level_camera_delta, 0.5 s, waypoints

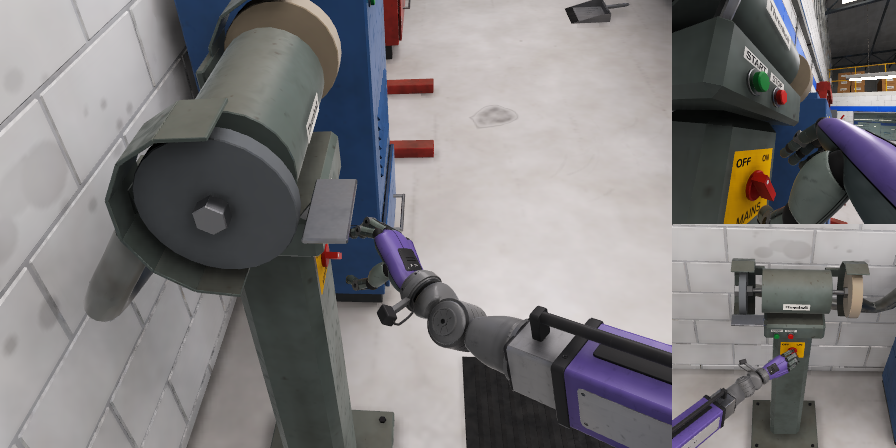R -37 668 727, -69 51 51, 5 -67 74, 60, tips 15 10 122, 21 85 123, 4 85 123, -12 86 120, -28 87 105. Camera 1474, -6 63 77, 100 10 0

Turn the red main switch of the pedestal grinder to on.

R482523526494501501473t500512500i500482500m500486500r500486500l501488502
